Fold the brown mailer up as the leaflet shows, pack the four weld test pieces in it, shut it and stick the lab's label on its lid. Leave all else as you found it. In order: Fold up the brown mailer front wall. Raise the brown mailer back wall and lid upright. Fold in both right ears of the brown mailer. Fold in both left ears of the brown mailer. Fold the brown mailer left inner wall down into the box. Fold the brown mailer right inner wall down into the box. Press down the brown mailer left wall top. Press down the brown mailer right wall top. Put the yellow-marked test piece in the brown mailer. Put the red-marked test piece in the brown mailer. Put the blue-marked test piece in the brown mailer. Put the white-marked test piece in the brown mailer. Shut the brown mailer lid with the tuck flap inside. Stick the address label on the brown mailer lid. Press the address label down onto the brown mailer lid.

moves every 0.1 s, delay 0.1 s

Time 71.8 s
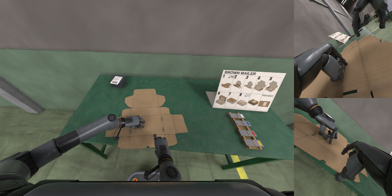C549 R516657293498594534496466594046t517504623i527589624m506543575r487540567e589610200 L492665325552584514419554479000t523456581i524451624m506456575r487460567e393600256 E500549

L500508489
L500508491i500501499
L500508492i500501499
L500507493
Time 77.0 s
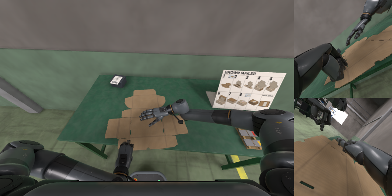C549 R510655331459591497409459495026t565599576i533638602m506646609r479635606e605577285 L478652288503582557497557418000t523456581i524452624m506456575r487460567e394596265 E500549

Rt495495505i498479516m500480512r500495503
Rt494480512i494446528m500433515r504456516
Rt483467512i492422522m500404484r508414498
Rt471457504i493432508m500420457r507413462
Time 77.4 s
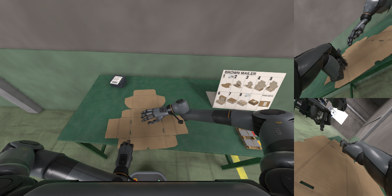C549 R510655331459591497409459495000t555585585i528593627m506583622r483594619e605577285 L478652288503582557497557418000t523456581i524452624m506456575r487460567e394596265 E500549

Rt469460496i496460498m500461453r504446448
Rt479475494
Rt489489495i500498500
Rt491497496i500496499
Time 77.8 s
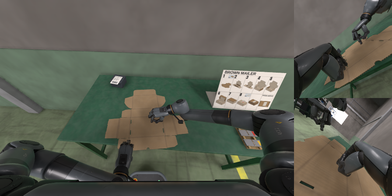C549 R510655331459591497409459495000t527547583i524552625m506544575r487540568e605577285 L478652288503582557497557418000t523456581i524452624m506456575r487460567e394596265 E500549

Rt497499498i500495499r500500499 Lt500499502i500496501
Rt498498499i500496499 Lt499501515i501487504m500499511r500501505
Rt499499499i500497499 Lt497517536i503466504m500489531r500499524
Rt499500499 Lt493545541i505449500m500460546r499473549
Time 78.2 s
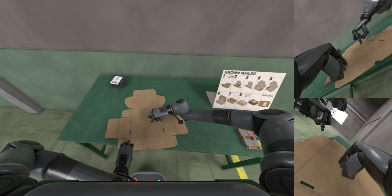C549 R510655331459591497409459495000t524544582i524549624m506544575r487540567e605577285 L478652288503582557497557418000t522458596i524441627m506456587r487461574e394596265 E500549

Lt495552527i504458498m500440537r496446549
Lm500447519r495436529
Lt500521498i502485496m500471503
Lt500509498m500489499r498483499
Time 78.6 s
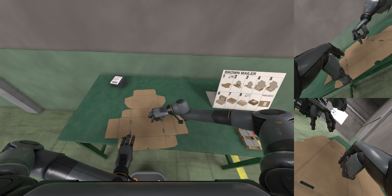C549 R510655331459591497409459495000t523544581i524548624m506544575r487540567e605577285 L478652288503582557497557418093t517508623i528402626m506396625r483400622e394596265 E500549

Lr499493499
R500502500 L501501500501500500500t500490501i500505500m500505500r500504499
R500505501 L502504500503500500500t500484502i499512501m500512500r501510499
R499507502 L503507499504500500500t500490501m500513500
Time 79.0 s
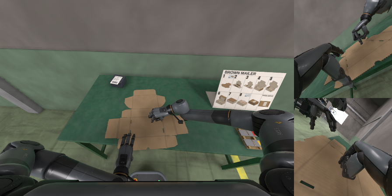C549 R510656331459591497409459495000t523544581i524548624m506544575r487540567e605578285 L479652289503581558497558419087t517504623i528402625m506399625r483400621e394597265 E500549

R499508503 L503507499504500500500t500495500i500504500m500511500r500505500e504509493
R500509503500500499500 L502508499503500501500t500497500i500504500m500505500r501505500
R500509502 L501510500t500496500i500501500m500501500e501508489
R500508502 L501512501501500500500t500489500i500506500m500501500
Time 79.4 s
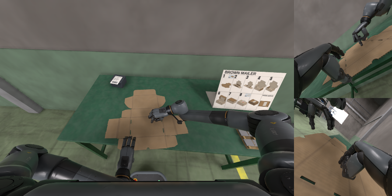C549 R510660332460591497409460495000t523544581i524548624m506544575r487540567e603580285 L480656288502579562497562421072t517497624i528408625m506409624r483408621e396601262 E500549

R500509502 L499513502t499499500i500502500
R500507502 L500512503
L500513503m500501500
L500511501
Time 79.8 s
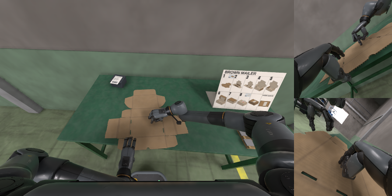C549 R510663333460591497409460495000t523544581i524548624m506544575r487540567e601582286 L480662290502578562497562422069t517495624i527411625m506409624r483409621e397602260 E500549

R500500500 Lt500501500
hold
hold
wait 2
R500502500
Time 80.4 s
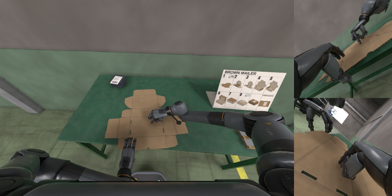C549 R510663333460591497409460495000t523544581i524548624m506544575r487540567e601582286 L480663290502578562497562422070t516496624i527411625m506410624r483409621e397603260 E500549

R500504500
R500505500
R500505500
R501506500
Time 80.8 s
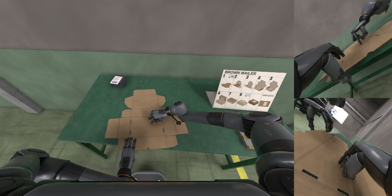C549 R510664333459591497409459495000t523544581i524548624m506544575r487540567e601583286 L480663290502578562497562422070t516496624i527411625m506410624r483409621e397603260 E500549

hold
hold
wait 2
Ri500498499 L500501502
R500505500 L499503503501500500500
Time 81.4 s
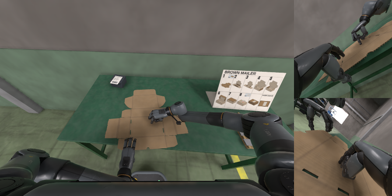C549 R510664334459591497409459495000t523544581i524548624m506544575r487540567e600583286 L480663290502578562497562422070t516496624i527411625m506410624r483409621e397603261 E500549

Ri500497499 L498503504502500500500
L498503503502500500500
L498502505
R500505500i500497499 L499500507501500500500
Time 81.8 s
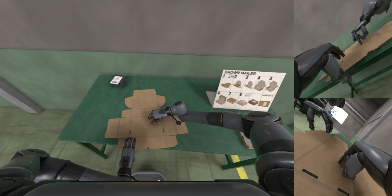C549 R510664334459591497409459495000t523544581i524548624m506544575r487540567e600583286 L479664291502577564497564423070t516496624i527411625m506410624r483409621e397603261 E500549

L499500509502500500500
L499500510
Ri500497499 L500500509501500499500
Ri500497499 L500499508501500499500
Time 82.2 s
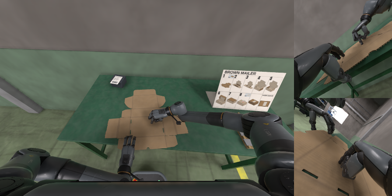C549 R510664334459591497409459495000t523544581i524548624m506544575r487540567e600583286 L479664295502575566497566425070t516496624i527411625m506410624r483409621e397603262 E500549

L500496506501500500500
Ri500496499 L499493504
L499490503
L500488503498500500500
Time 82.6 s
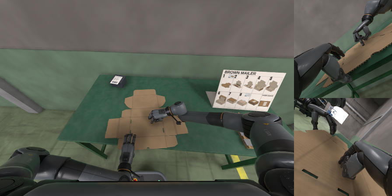C549 R510664334459591497409459495000t523544581i524548624m506544575r487540567e600583286 L478662297502575567497567425071t517498624i527411625m506410624r483409621e396601262 E500549

L500487504496500500500t500498500
L500488505496500500500t500497500
Ri500496498 L500489505496500500500
L499491505496500500500t501495500
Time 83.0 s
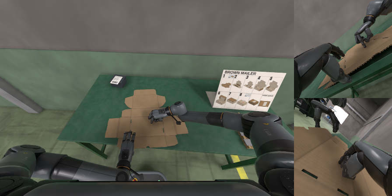C549 R510664334459591497409459495000t523544581i523547624m506544575r487540567e600583286 L478657298502578563497563422073t517499623i527411625m506410624r483409621e394598263 E500549

Ri500495498 L499492506496500500500e498491507
R502506499i500495498 L500493506496500500500
R502506499i499494498 L500493507496500500500t500495501
L501493507496500500500t500494501
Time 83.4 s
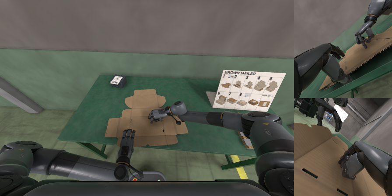C549 R510664334459591497409459495000t523544581i524548624m506544575r487540567e601583286 L478654300502581559497559419072t517499623i527411625m506410624r483409621e393595266 E500549

L501492507496500501500
R501505498i500495498 L501493507496500501500t501493501
L501493509496500500500t501493501
R501506498 L500494509496500500500t501493501
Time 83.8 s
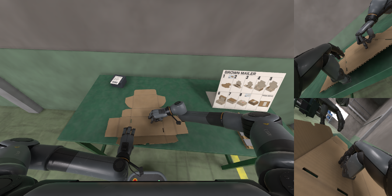C549 R510664334459591498409459495000t523544581i523547624m506544575r487540567e601583286 L478651302502584554497554416072t516498623i527411625m506410624r483409621e392592268 E500549

L500494510496499500500
L500494509496499500500t502493501
Ri500497499 L501496506497500500500
hold
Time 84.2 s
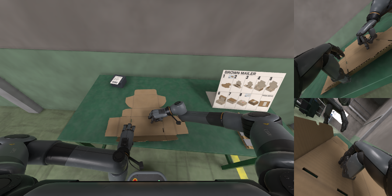C549 R510664334459591498409459495000t523543581i523547624m506544575r487540567e601583286 L478649305502587549497549413070t516496624i527410625m506410624r483409621e391589269 E500549

Lt502494500
hold
Lt502495500
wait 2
R501506498 Lt502496500
R501508498
hold
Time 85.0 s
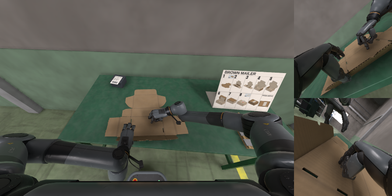C549 R510664334459591498409459495000t523544581i523547624m506544575r487540567e600583286 L478649305502587548497549413069t517496624i527410625m506410624r483409621e391589269 E500549

R501509498 Lt501496500
hold
hold
R501508498
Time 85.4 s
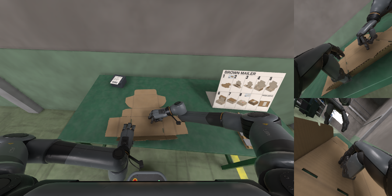C549 R510665334459591497409459495000t523544581i523547624m506544575r487540567e600583286 L478649305502587549497549413070t517497624i527410625m506410624r483409621e391589270 E500549

hold
Lt500495501
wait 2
R501509498i500496498 L501498505499500500500t500495500
L502497509499501500500
L503497511498502500500t500495500
Ri500497499 L503497512
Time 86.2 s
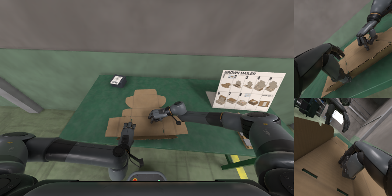C549 R510664334459591497409459495000t523544581i524547624m506544575r487540567e600584287 L479648307503588547496547412071t516498623i527410625m506410624r483409621e391588271 E500549

Ri500498499 L505497512498501500500
Ri500497499 L507498511498500500500t501493500
Ri500496498 L508497511498500500500
Ri500497499 L508497511498500500500t502492501
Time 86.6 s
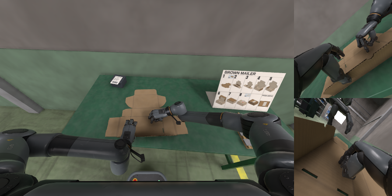C549 R510664334459591497409459495000t523544581i524548624m506544575r487540567e600584286 L481647311503589545495545411072t515498623i527410625m506410624r483409621e392587274 E500549

Ri500496499 L507497512498500500500
Ri500497499 L507498511497500500500t503492501
Ri500495498 L508499511
L507499511498500500500t503492500e504507499
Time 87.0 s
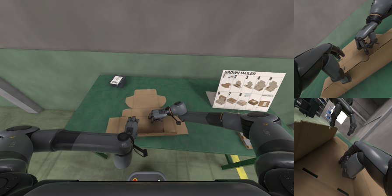C549 R510665334459591497409459495000t523544581i523547624m506544575r487540567e600584286 L484646314503591542495542409071t516497624i527410625m506410624r483409621e394588276 E500549

R500509498i500496498 L506500511497500500500e501515487
L505501511e500522476
Ri500496498 L505501510498500500500e502525471
R501509498 L504501510498500500500e504526469
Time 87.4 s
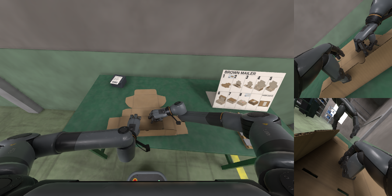C549 R510665334459591498409459495000t523543581i523546623m506544575r487540567e600584286 L486646318502592538494538408068t517495623i527410625m506410624r483409621e395596268 E500549

R501510498 L504502511498500500500e507527467
L502503512498500500500t502495501e510527465
L502503512e513526465
L501503511499499500500e516524467
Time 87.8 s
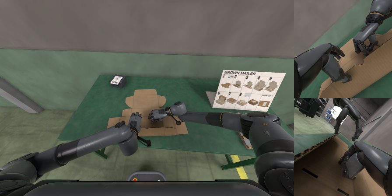C549 R510665334459591498409459495000t523543581i523546623m506544575r487540567e600584287 L487647322502594535494535406069t517496624i527410625m506410624r483409621e398607254 E500549

L501503507t502495500e511515479
L500502504
hold
Ri500497499 Lt501495500
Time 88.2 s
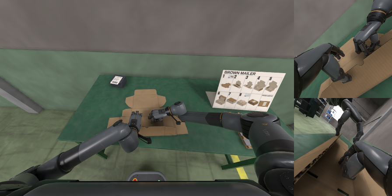C549 R510665334459591497409459495000t523543581i523546623m506544575r487540567e600584287 L487647323501594534495534406070t518496624i527410625m506410624r483409621e401611248 E500549

hold
Lt501495501
Ri500498499
Lt500495501
hold
Ri500499500
L501501501t500496500
L502501498499500499500
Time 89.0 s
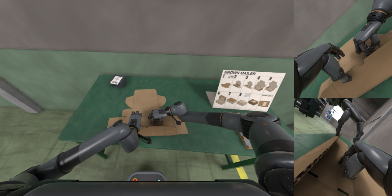C549 R510665334459591497409459495000t523543581i523547624m506544575r487540567e600584287 L487647323501594534495534406069t517496624i527410625m506410624r483409621e401611248 E500549

Ri500498499 L503500495499501499500
L503500493499501500500
L502500492499501500500t501497500
Ri500498499 L502501491498500500500t501498500
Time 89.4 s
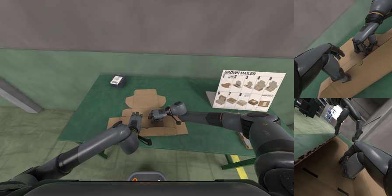C549 R510665334459591497409459495000t523543581i523547624m506544575r487540567e600584286 L488647320502594533494533406068t516494624i527410625m506410624r483409621e401611247 E500549

L501502491498500500500e501503493
L501502491497500500500t501500500
L501502491e501502491
Ri500499499 L501502492498500500500
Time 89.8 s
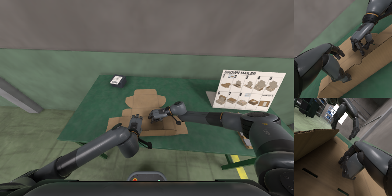C549 R510665334459591497409459495000t523543581i523547624m506544575r487540567e600584286 L488647316502595530494530405068t517494624i527410625m506410624r483409621e401611244 E500549

L500503492497500500500t500501500e501502492
Ri500500499 L500503492497500500500
Ri500501500 L500504492498500500500t500502500
L500503495
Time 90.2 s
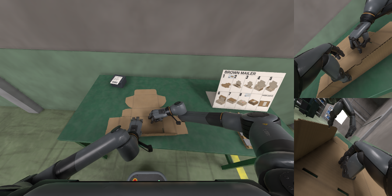C549 R510665334459591497409459495000t523543581i523547624m506544575r487540567e600584286 L489648311502596526494527404068t517495624i527410625m506410624r483409621e401612241 E500549

Ri500502500 L500501499499500500500
Ri500502500
Ri500502500
Ri500503500
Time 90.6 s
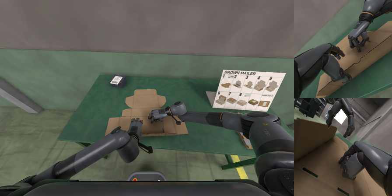C549 R510665334459591497409459495000t523543581i524548624m506544575r487540567e600584286 L489649311502597526494526404069t517496624i527410625m506410624r483409621e401612241 E500549

Ri500503500
Ri500504501 L499501502
Le502501496
hold
Ri500504501
Ri500505501
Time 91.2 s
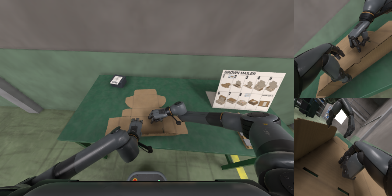C549 R510665334459591497409459495000t523543581i524548624m506544575r487540567e600584286 L488649311502597526494526404069t517496624i527410625m506410624r483409621e402612240 E500549

hold
L499500503501500500500
L498498506504500500500
Ri500505501 L498496507506500500500
Ri500506501 L498496507506500500500
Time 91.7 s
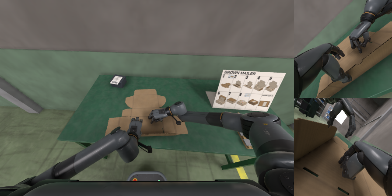C549 R510665334459591497409459495000t523543581i524548624m506544575r487540567e600584286 L488648313502595531494531405070t517497624i527410625m506410624r483409621e401612240 E500549

L498497507506500500500t499500500
L499498509505500500500
L499499510504500499500t499499500
Ri501506501 L499499510505500499500t499498500
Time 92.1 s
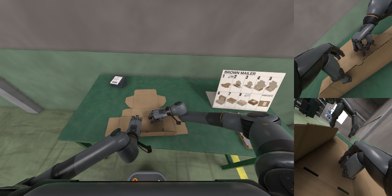C549 R510665334459591497409459495000t523544581i524549624m506544575r487540567e600584286 L488647316502593538494538408072t517498624i527410625m506410624r483409621e401612240 E500549

L499500510505500500500
L499501510504500500500
Ri501507501 L499502510503500500500t500496500
L499502510503500500500
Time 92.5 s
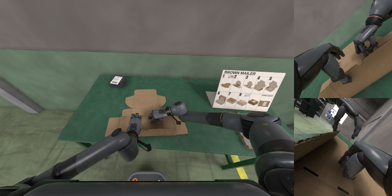C549 R510665334459591497409459495000t523544581i524549624m506544575r487540567e600584286 L488646320502590543494543410072t517499623i527410625m506410624r483409621e401612240 E500549

L499503511504500499500t500495500
L498504514505500499500
L499504512504500500500t500494500
L499502508t500493501
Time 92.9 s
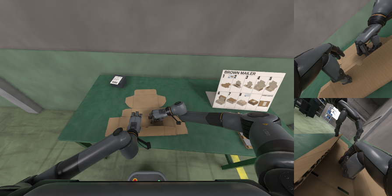C549 R510665334459591498409459495000t523544581i524549624m506544575r487540567e600584286 L487648324503588548495548413073t517500623i527410625m506410624r483409621e402612241 E500549

Lt500492501
Lt500492501
Ri501507501 Lt500491501
hold
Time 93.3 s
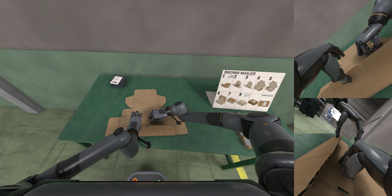C549 R510665334459591498409459495000t523544581i524549624m506544575r487540567e600584287 L487648325503587549495549413072t517498623i527410625m506410624r483409621e402612242 E500549

Lt500491500
hold
hold
L499498496498500500500
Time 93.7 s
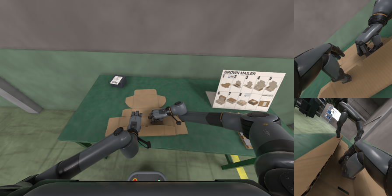C549 R510665334459591498409459495000t523544581i524549624m506544575r487540567e600584286 L487647325503587549495549413069t516495623i527410625m506410624r483409621e402612242 E500549

L500495490496500500500
Ri501507501 L500496486495500500500
Ri501507501 L499497484494500500500t501496501
Ri501508501 L499499482494500500500t501498501
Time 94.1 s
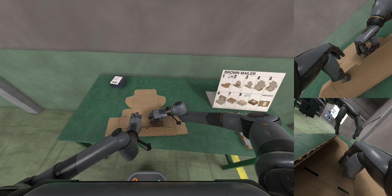C549 R510665334459591497409459495000t523544581i524549624m506544575r487540567e600584286 L487646318503591542495542410065t517491624i527410625m506410624r483409621e400612240 E500549

L499499483495500500500t500500501
L499493490496500500500t500502500
L498485497496500501500t500504500
Ri501507501 L497482500t500505499
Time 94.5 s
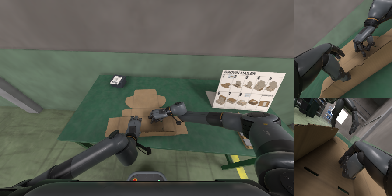C549 R510665334459591497409459495000t523544581i524550625m506544575r487540567e600584286 L487642313502593537494537407066t517493624i527410625m506410624r483409621e399611239 E500549

L496483501498500500500
L497490501
hold
hold
